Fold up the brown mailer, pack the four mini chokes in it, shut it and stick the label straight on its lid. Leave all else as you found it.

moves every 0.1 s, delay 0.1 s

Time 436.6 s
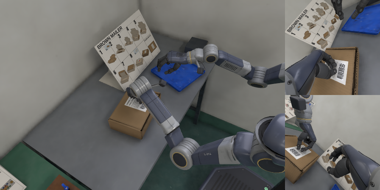C549 R515687450443582509419443513024t515527624i524566626m506566625r490541566l479539560e634698442 L488707419500600497528498404004t515462625i524444625m507443625r490460566l478461559e531693339

L513510493
L506512497
L502509499
L502509498
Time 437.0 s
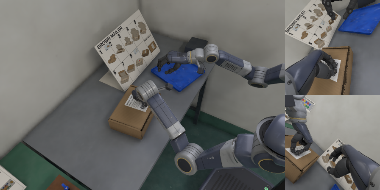C549 R516686450443582509419442513024t515527624i524566626m506566625r490541566l479539560e634697441 L491709417499600498528498404003t515462625i524444625m507444625r490460566l478461559e533696337

hold
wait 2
L502507499m499500501
L502497498t501501500
L503484495t501501499i500499501
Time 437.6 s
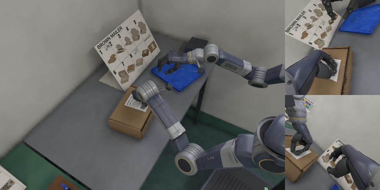C549 R515687450443582509419443513024t515527624i524566626m506566625r490541566l479539560e634698441 L491709417500600498528498404003t515462625i524444625m506444625r490460566l478461559e533696338

L503474483502497501500
L504471467505494502500m501500500
L505474457506492502500i500501499
L505477453505491502500
